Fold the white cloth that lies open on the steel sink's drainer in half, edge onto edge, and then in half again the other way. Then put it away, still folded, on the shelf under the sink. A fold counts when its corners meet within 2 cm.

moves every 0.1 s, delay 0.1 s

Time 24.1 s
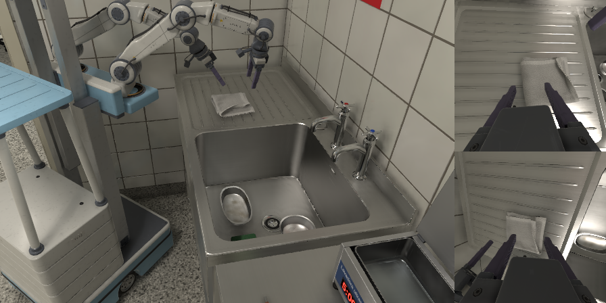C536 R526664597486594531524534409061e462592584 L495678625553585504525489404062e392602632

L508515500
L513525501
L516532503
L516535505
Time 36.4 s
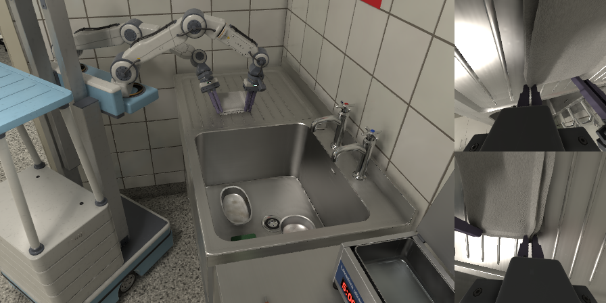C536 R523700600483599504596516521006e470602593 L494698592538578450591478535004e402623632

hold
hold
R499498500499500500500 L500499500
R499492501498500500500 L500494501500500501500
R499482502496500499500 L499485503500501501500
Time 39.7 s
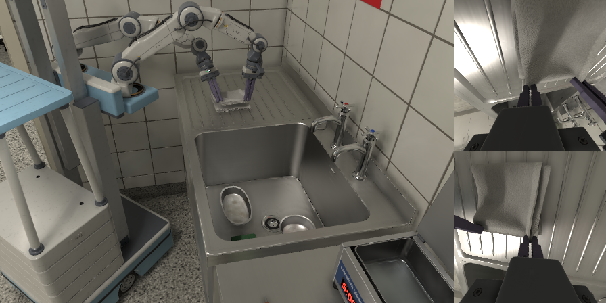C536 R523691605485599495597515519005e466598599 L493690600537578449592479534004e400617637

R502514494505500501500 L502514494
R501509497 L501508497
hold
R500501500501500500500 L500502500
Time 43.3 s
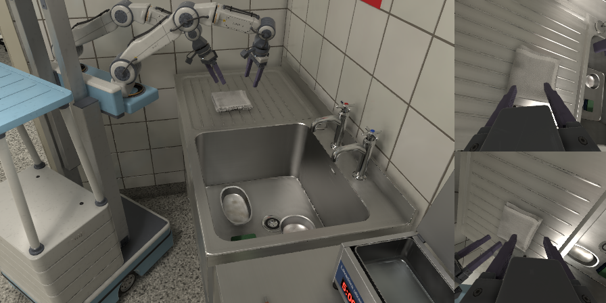C536 R526665601482595526550532419057e464595587 L494678624544589495548471417059e394605634

R499497499501520503503 L500499515516517493503
R499497499500518503500 L500500514514515494500
R499498499500515503500 L500499512512512495500
R499499499500510502500 L500500507508508497500
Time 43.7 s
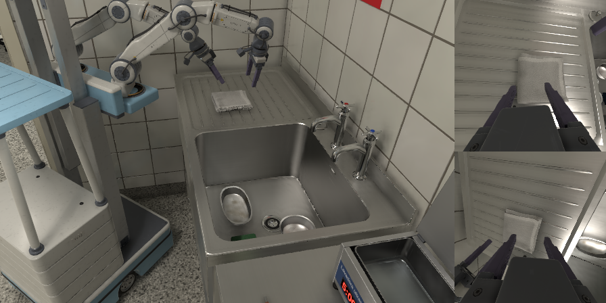C536 R526664601486594531528534410060e462592585 L494677629551586501528485405062e392601635

hold
hold
R500500500
hold
hold
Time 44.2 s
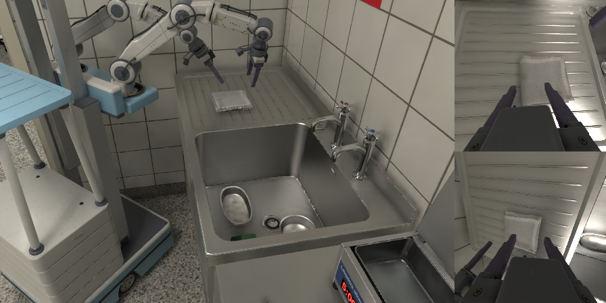C536 R525664600487594532522534408060e462592585 L494677630553584503523489403062e391600635

L505508501
L511517502
L518530503500499500500
L521538504
L518540503
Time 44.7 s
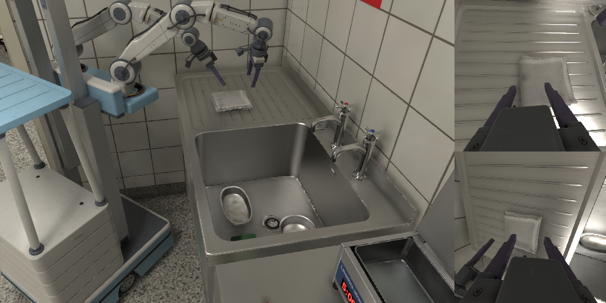C536 R525664600487594532522534409060e462592585 L496680631553585503523489403062e394604635

L512538502
L506530501
L502521500
L501512500
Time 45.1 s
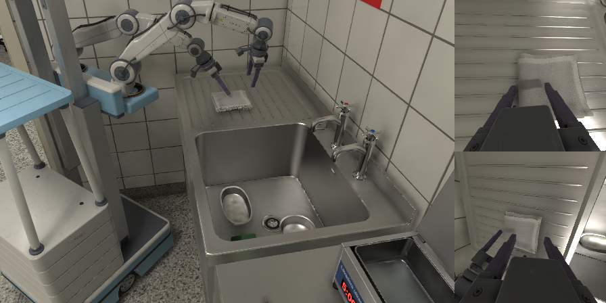C536 R525664600487594532522534409060e462592585 L501694631553585504524489403062e399614635

hold
hold
hold
hold
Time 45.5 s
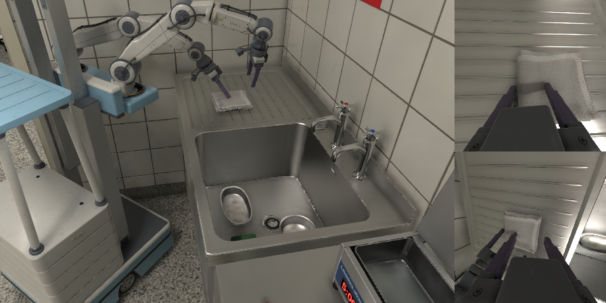C536 R525664600487594532522534409060e462592585 L502697631553584504524489403062e400616635

L500501500
L500502500
L500504500
L500504500
L500505500
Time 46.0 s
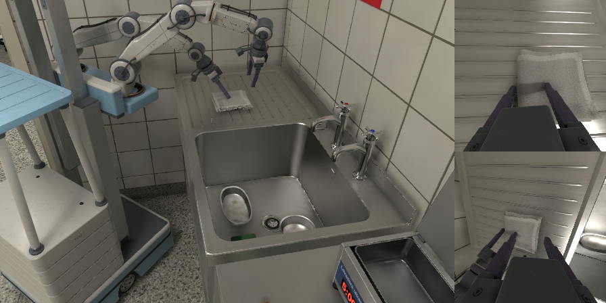C536 R525664600487594532522534409060e462592585 L502697631553584504524489403062e400616635

L500505500
hold
hold
L499503500
hold
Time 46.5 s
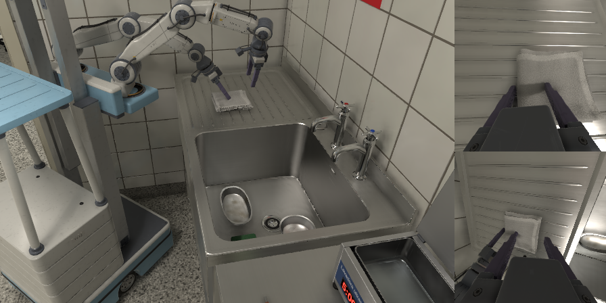C536 R525664600487594532522534409060e462592585 L502698631554584503524489403062e400617635

hold
hold
L500503497501500500490
L501503494501500500480
L501504492
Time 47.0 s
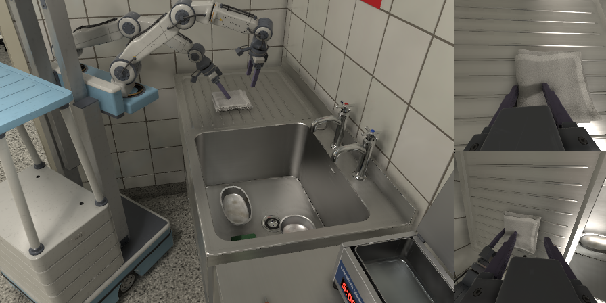C536 R525664600487594532522534409060e462592585 L502698631554584503523489403042e400617635

L501504492501500501490
L501504491
L501505492500500501490
L501505492500500501500
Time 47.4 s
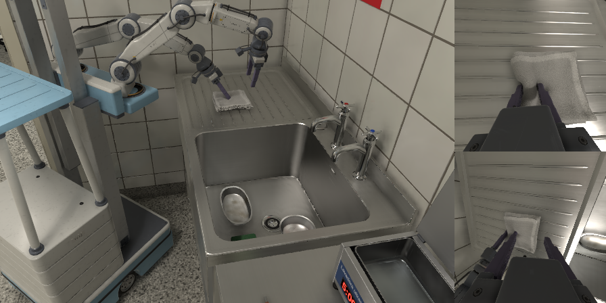C536 R525664600487594532522534409060e462592585 L503698628555584504523489403023e400618633

L501505493500500501490
L500505494500500501490
L500505495500500501492
L499505496500500501492
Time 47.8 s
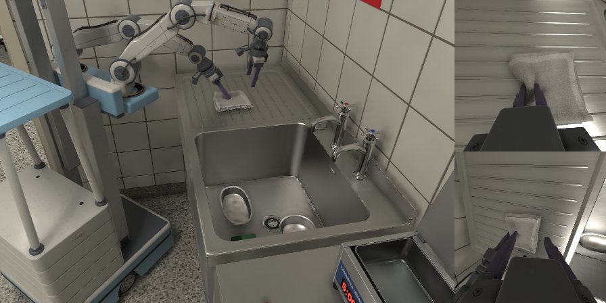C536 R525664600487594532522534409060e462592585 L503698627555584504524489403016e400619632

L499506498500500502493
L498506499500500502493
L498506499500500501494
hold
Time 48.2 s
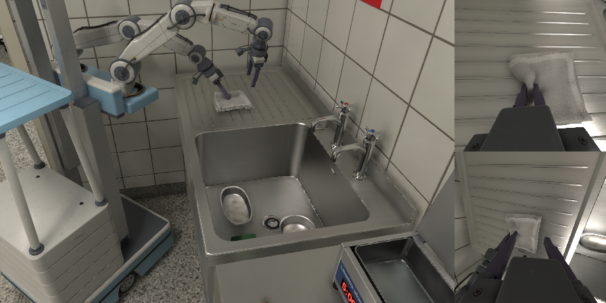C536 R525664600487594532522534409060e462592585 L503698626554584504524489403013e400619632

hold
hold
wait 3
R500499500 L497496500500500502500
R499497500499500499500 L494485500500500503500
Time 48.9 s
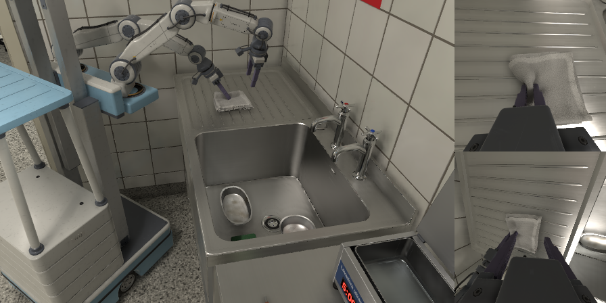C536 R525664600487594532522534409060e462592585 L503698626555584504523489403013e400619632

R496492501 L488467502501501503500
R493486502498500498500 L482450503501501504500
R489478502497501497500 L472442506501502505500
R486472502496501496500 L462443507500503508500
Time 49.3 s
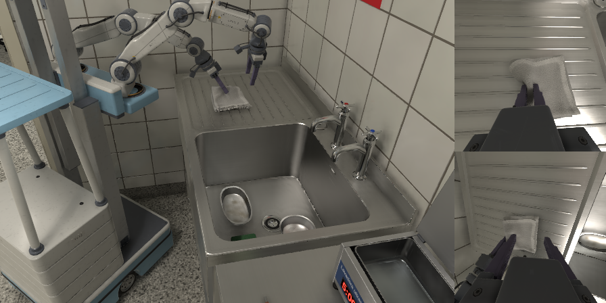C536 R524661601488594531522533408060e460590585 L500688626552585504523490403012e398613632

R482465503495502495500 L452449509500503509500
R479460503495502495500 L446455510500504510500
R477456504495501495500 L440462511501504510500
R476454504495501495500 L436467512501504510500
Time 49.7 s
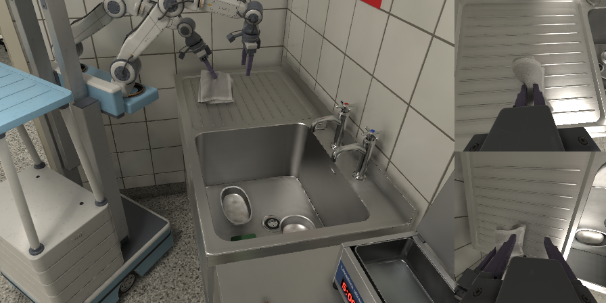C536 R519650602494596526522527406060e451582587 L485672629544590502520492402012e388596634

R475452504495501495500 L433473513501504510500
R474450504495502495500 L431479513500504511500
R473448504494502494500 L429485514501504512500
R473447505494502494500 L428489514501505513500
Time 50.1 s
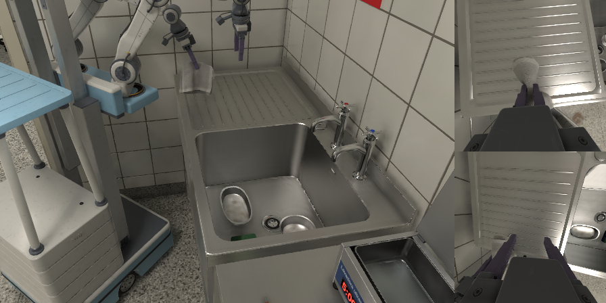C536 R511635603499598521522520405060e440573589 L465663633535594501516495401012e375581637

R473446505493502493500 L427492514501505513500
R473447505494501494500 L427494514501505513500
R473447505494501494500 L426495513501505513500
R473446504494501494500 L427496514501505512500
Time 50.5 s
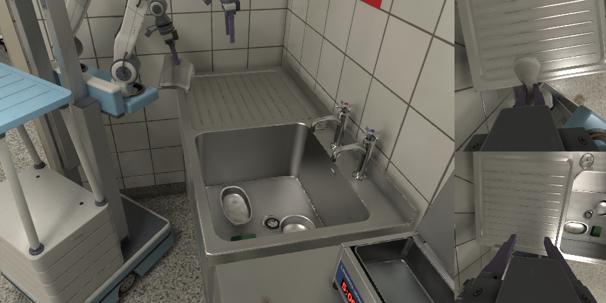C536 R503618605507599513521512403060e427568591 L442660638523597501512498401012e361572640

R472446504494502494500 L427497514501505512500
R473447504494502494500 L429498513501505512500
R476455504495502495500 L438499512501504511500
R481465503496501496500 L450499509500504509500
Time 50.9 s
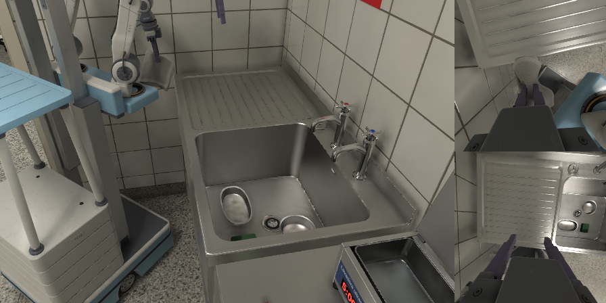C536 R494601606514599507520504402060e418565592 L420659643511599501507500400012e347567641

R488478502497501497500 L468500506
hold
hold
hold
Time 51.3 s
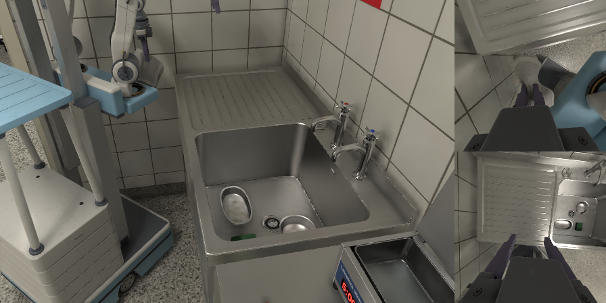C536 R490594607517598503519500402060e415564592 L410659645505600501504500400012e340565642

R500499500
hold
hold
hold
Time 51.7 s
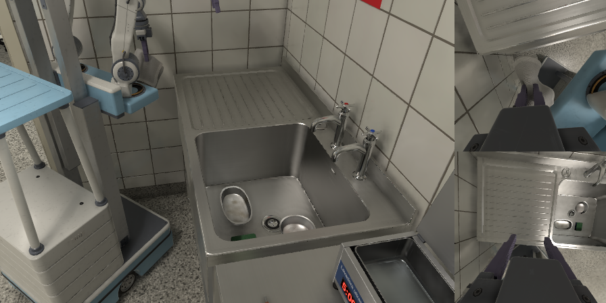C536 R490594607517598503519500402060e415564592 L409660645505600501504500400012e340565642

hold
hold
hold
hold
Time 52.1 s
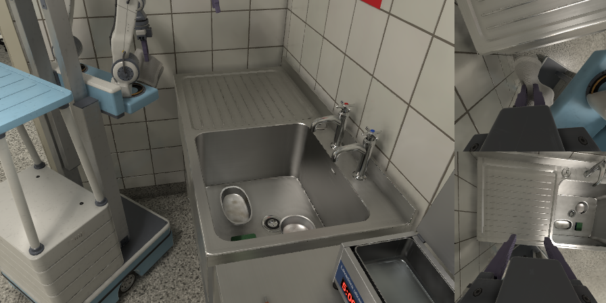C536 R490594607517598503519500402060e415565592 L409660645505600501504500400012e340565642

hold
R500501500
R500503500 L500502500
R500506500e500506500 L500506500e500506500
R500510500e501511500 L500511500e500511500
R500515500e501517500 L500515500e500517500
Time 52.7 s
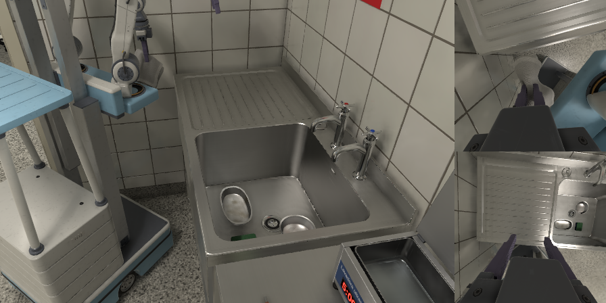C536 R490595607517598503519500402060e415565592 L409661645505600501504500400012e340565642

R500520500e501521500 L500519500e499521500
R499524500e500525500 L500523500e500525500
R500528500e500528500 L500528500e500528500
R500532500e498529500 L500532500e502529500
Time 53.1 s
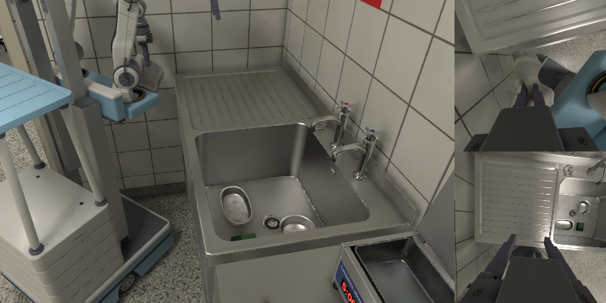C536 R490601607517598503519500402060e415571592 L409667645505600501504500400012e340571642

R500535500e497528499 L500535500e503530500
R500533500e498528500 L500533500e502529500
R500531500e499528500 L499531500e501529500
R500529500e500528500 L499529500e500529500
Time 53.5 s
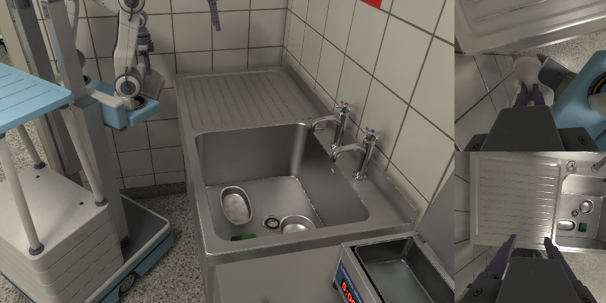C536 R490612607517598503519500402060e414580592 L410677645505600501504500400012e341580642

R499529500e500529500 L499529500e500529500
R499529500e500529500 L500529500e500529500
R500528500e501529500 L500528500e500529500
R500529500e501529500 L500528500e501529500
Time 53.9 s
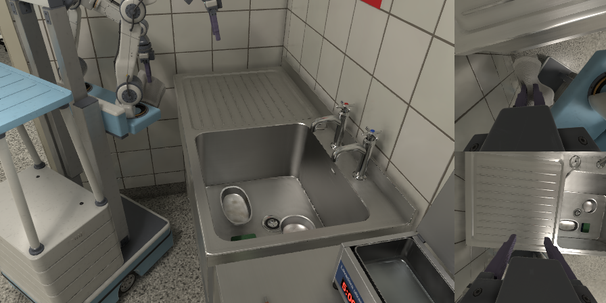C536 R490621607517598503519500402060e414589592 L409687645505600501504500400012e341589642

R500528500e501529500 L500527500e500529500
R500529500e500529500 L500529500e501529500
R500528500e500529500 L500528500e500529500
R500528500e501529500 L500528500e500529500
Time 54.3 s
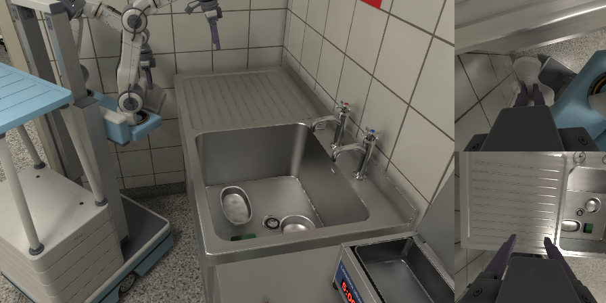C536 R490630607517598503519500402060e414598592 L409696645505600501504500400012e341598642

R500529500e500529500 L500529500e500529500
R500529500e500529500 L500529500e500529500
R500529500e500529500 L500528500e500529500
R500529500e500529500 L500529500e501529500
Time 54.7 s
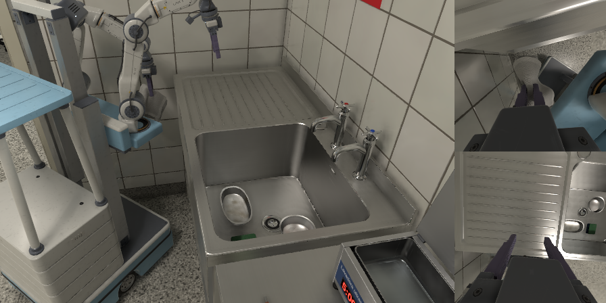C536 R490639607517598503519500402060e414607592 L409705645505600501504500400012e341607642

R500529500e500529500 L500529500e500529500
R500528500e501529500 L500528500e500529500
R500529500e500529500 L499529500e500529500
R499528500e500529500 L499528500e500529500
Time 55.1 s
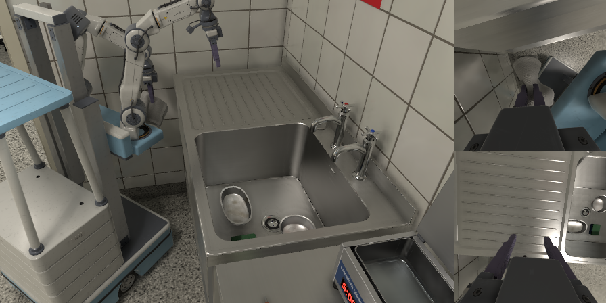C536 R490648607517598503519500402060e414616592 L409714645505600501504500400012e341616642

R499529500e500529500 L500529500e500529500
R500529500e500529500 L500529500e501529500
R500528500e501529500 L500528500e500529500
R500528500e501529500 L500528500e500529500
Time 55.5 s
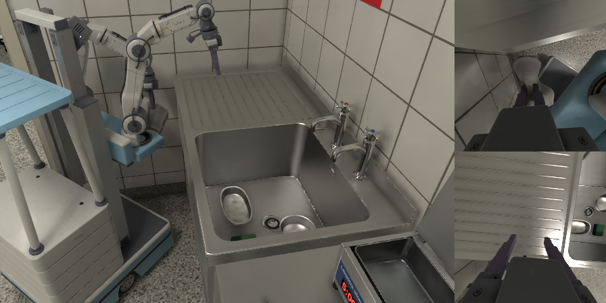C536 R490658607517598503519500402060e414625592 L409723645505600501504500400012e341626642

R500528500e501529500 L500528500e500529500
R500529500e500529500 L500529500e500529500
R500529500e501529500 L500528500e500529500
R500530500e500529500 L500529500e501529500
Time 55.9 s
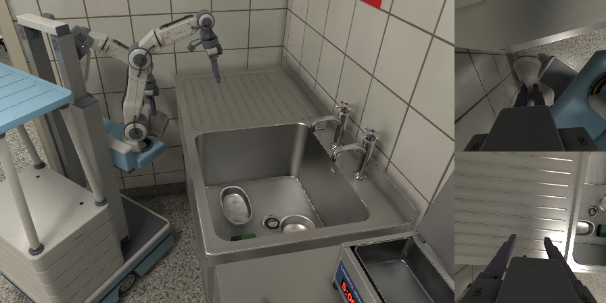C536 R490666607517598503519500402060e414634592 L409732645505600501504500400012e341635642

R500529500e500529500 L500528500e500529500
R500529500e500529500 L500528500e500529500
R500528500e500529500 L500528500e500529500
R500528500e500529500 L500528500e500529500
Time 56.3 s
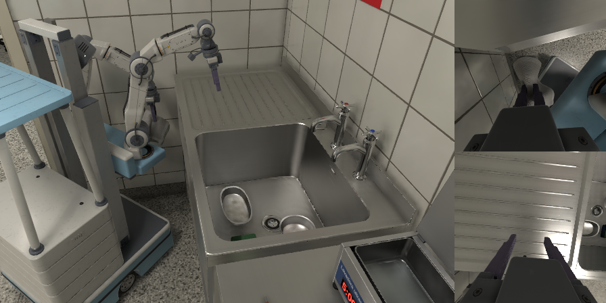C536 R490675607517598503519500402060e414643592 L409740645505600501504500400012e341644642

R500527500e501529500 L500527500e500529500
R500524500e503529500 L500524500e498528500
R500520500e504527501 L500520500e498526500
R500515500e503521500 L500515500e498520500
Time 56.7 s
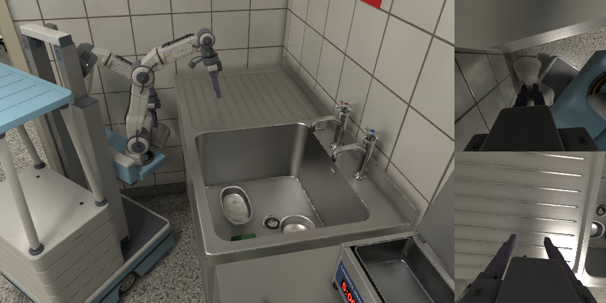C536 R490684607517598503519500402060e415652592 L409749645505600501504500400012e341653642

R500510500e501513500 L500510500e499513500
hold
hold
hold
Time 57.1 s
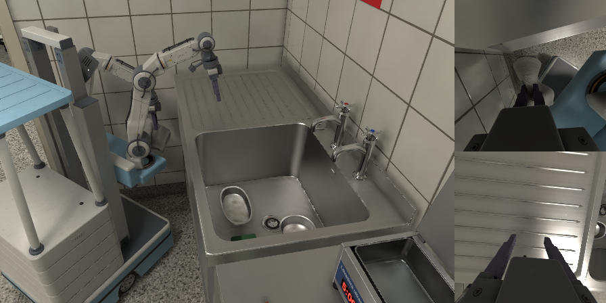C536 R490687607517598503519500402060e415658592 L410752645505600501504500400012e340658642

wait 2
L500514500
L500529500
L500547500501501499500
L499559500
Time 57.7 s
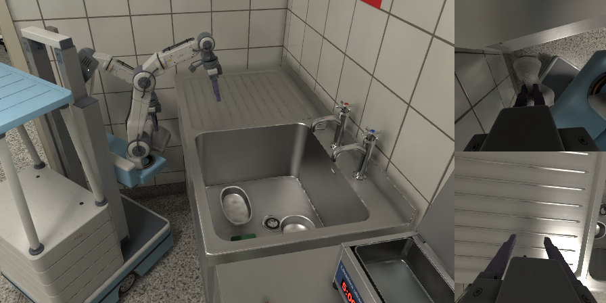C536 R490687607517598503519500402060e415658592 L409754645505600501504500400012e341658642

L499567499500501498500
L499571500500500497500
L500572500500500497500
L500571500500500496500
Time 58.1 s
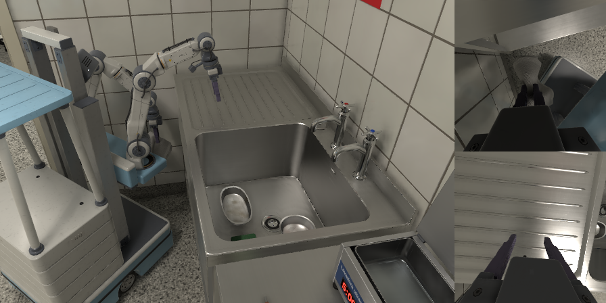C536 R490687607517598503519500402060e415658592 L410775645506600501504501400012e352662642

L502567500500501493500
L504562499500501489500
L507548498500501487500
L509534501501500488500
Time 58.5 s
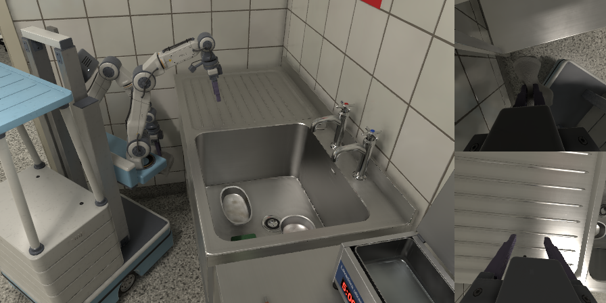C536 R490687607517598503519500402060e415658592 L410797645512599501504500400012e368670643

L510523502502500489500
L511519502502500490500
L511518501501500490500
L518522501501500487500
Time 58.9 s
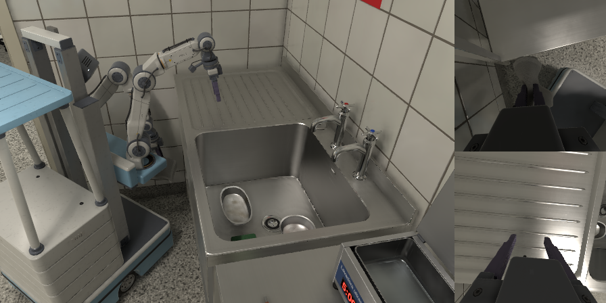C536 R490687607517598503519500402060e415658592 L413807645525597502504501400012e375675643

L527528501501500483500
L531530501501501482500
L530526501501501483500
L522517501500501487500
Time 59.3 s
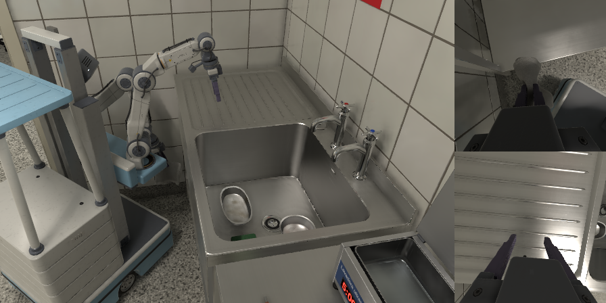C536 R490687607517598503519500402060e415658592 L420815645539592503504501400012e384684643

hold
L505503500500500497500
L502501500
hold
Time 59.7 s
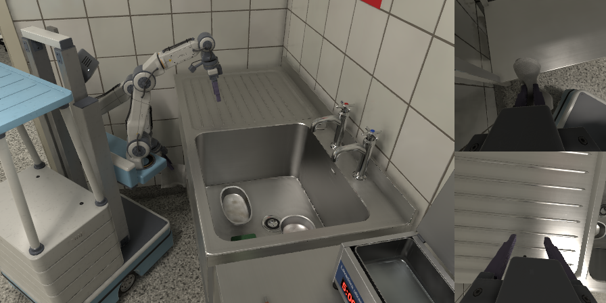C536 R490687607517598503519500402060e415658592 L426819645549587502504500400012e390691644

hold
hold
hold
hold
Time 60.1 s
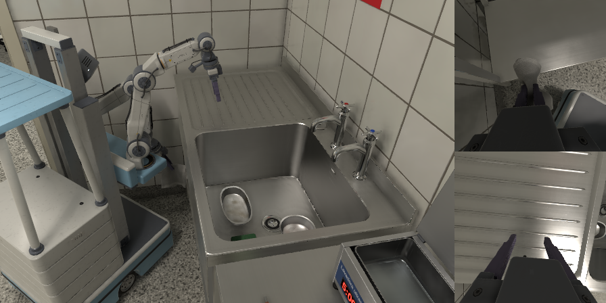C536 R490687607517598503519500402060e415658592 L426820645549587502504501400012e390691643

hold
hold
L509505494500502496500
L520511487500504492500
L534519479500506487500
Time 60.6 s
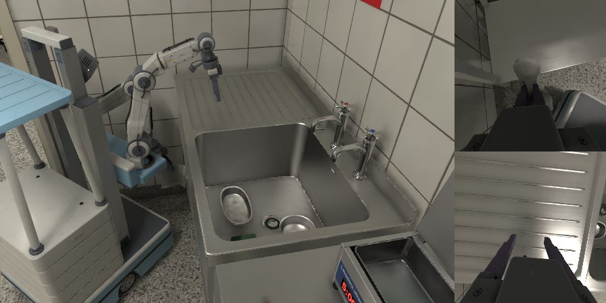C536 R490687607517598503519500402060e415658592 L426820645549587502504501400012e390691643

L544523474499508483500
L551525470499510481500
L555524469499511480500
L556521469499511481500
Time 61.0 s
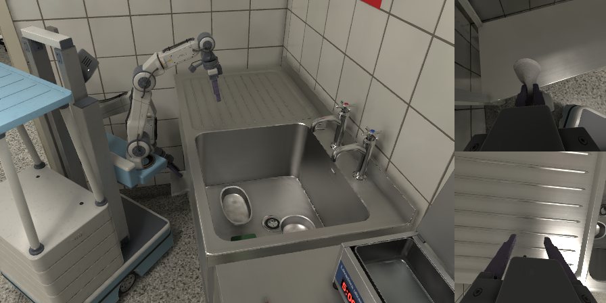C536 R490687607517598503519500402060e415658592 L438826638562578498497500400012e397703639

L556517470499510483500
L555513471499508488500
L555510472499506493500
L555507474499505497500
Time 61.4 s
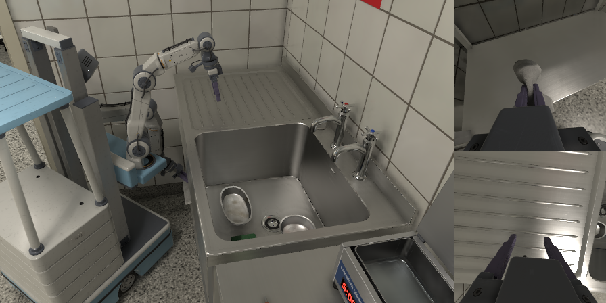C536 R490687607517598503519500402060e415658592 L458833627575565489486500401012e402718635

L553507477500504498500
L546512490
L536519505500500499500
L521525522500497499500
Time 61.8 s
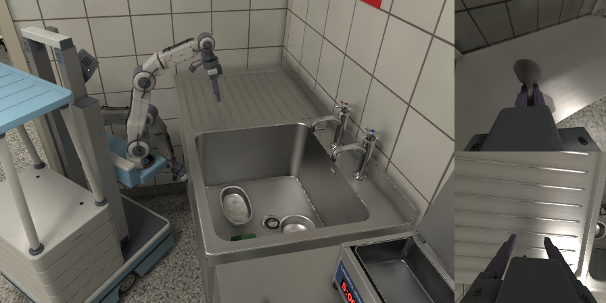C536 R490687607517598503519500402060e415658592 L474836621576563487482500402012e403725632

L508529534500495500500
L499530541500494500500
L495531544500493500500
L494531544500493500500
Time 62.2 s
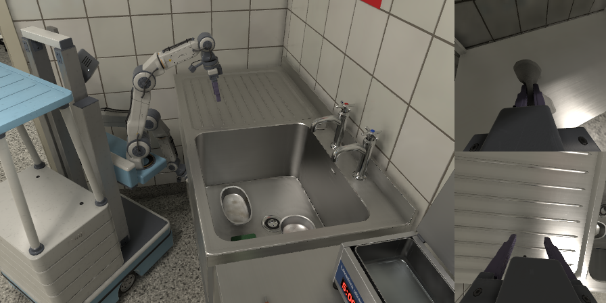C536 R490687607517598503519500402060e415658592 L478845631577563490487500401012e405734637

L493532545500493500500
L494532544500493499500
L494532544500492499500
L495532544500492500500
